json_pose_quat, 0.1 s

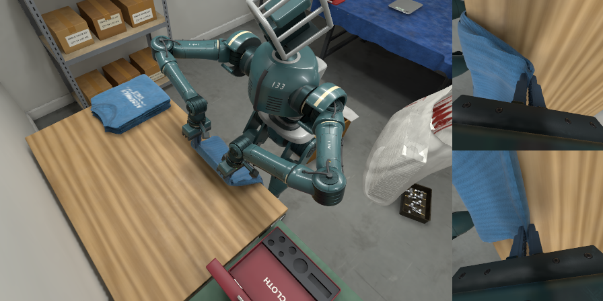R 377 -109 931, 11 0 -99, 99 1 11, 6. L 379 96 929, 12 -17 -98, 99 2 12, 6. Base. Camera 757 545 1871, -39 -47 -80, -77 64 0
{"right": {"position": [0.377, -0.109, 0.931], "rotation": [0.036, 0.701, 0.711, 0.038], "gripper": 0.006}, "left": {"position": [0.379, 0.096, 0.929], "rotation": [0.104, 0.699, 0.707, -0.020], "gripper": 0.006}, "base": [0.000, 0.000, 0.000]}

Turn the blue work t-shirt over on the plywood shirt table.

{"right": {"gripper": 0.005}, "left": {"gripper": 0.005}}
